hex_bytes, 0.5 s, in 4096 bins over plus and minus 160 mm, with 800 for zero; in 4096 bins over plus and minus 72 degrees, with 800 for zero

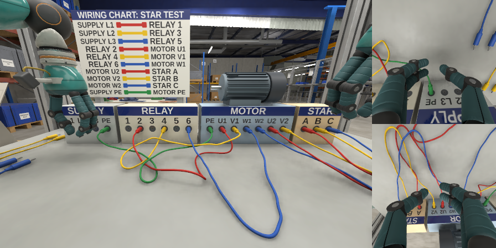R 311 35 242, 0 97 23, -100 -1 1, 22, tips 0 -20 146, 12 19 147, -12 19 147. L -278 99 323, 1 100 3, -99 0 13, 21, tips 0 20 145, 12 -18 146, -12 -19 146. Base. Head 0 15. Camera 183, 0 26 97, 100 0 0

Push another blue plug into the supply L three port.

800800800800800800D2A8008008008008008008008008009F8CE68B67FB81B82FD4D800800800800800800800800800800800800800800
